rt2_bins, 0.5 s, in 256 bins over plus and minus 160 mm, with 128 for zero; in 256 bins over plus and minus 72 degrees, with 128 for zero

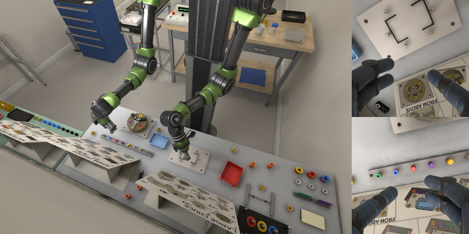R 575 -280 1005, 0 -1 -100, -3 100 -1, 34, tips 0 -25 145, 12 26 147, -12 26 146. L 505 159 1007, 0 -1 -100, 43 90 -1, 42, tips 0 30 146, 12 -29 147, -12 -29 147. Base. Camera 798 337 1808, -48 -32 -81, -50 86 -4

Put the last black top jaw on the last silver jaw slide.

0 141 192 136 128 128 132 188 128 127 129 128 128 128 128 127 128 125 216 136 128 128 145 170 128 128 128 128 128 128 128 128 128 128 128 128
